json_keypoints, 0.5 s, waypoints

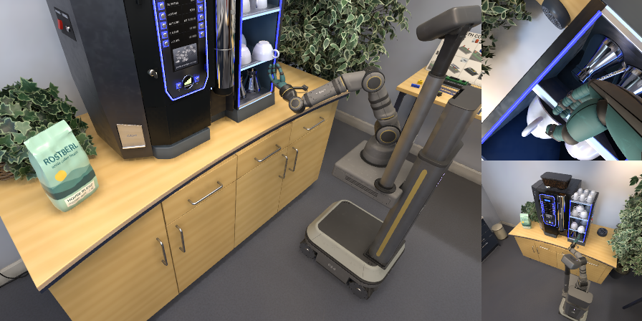R 561 217 1108, 49 -14 86, 86 -8 -50, 19, tips 13 25 104, 18 54 106, 3 60 107. Base. Camera -277 1284 1667, 53 -55 -64, -70 -71 3
{"arm": {"points": [502.9, 233.7, 1004.7, 544.4, 218.6, 1118.0, 578.4, 215.5, 1098.2], "thumb": [12.9, 25.0, 104.3], "index": [17.7, 53.8, 105.6], "middle": [3.4, 60.4, 106.6]}, "base": [0.0, 0.0, 0.000]}

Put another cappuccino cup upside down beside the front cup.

{"arm": {"points": [445.3, 277.8, 1080.3, 512.3, 201.4, 1146.9, 539.4, 217.5, 1127.7], "thumb": [13.1, 24.9, 104.4], "index": [17.1, 53.7, 105.6], "middle": [3.7, 54.0, 105.7]}, "base": [-0.2, 0.0, 0.000]}
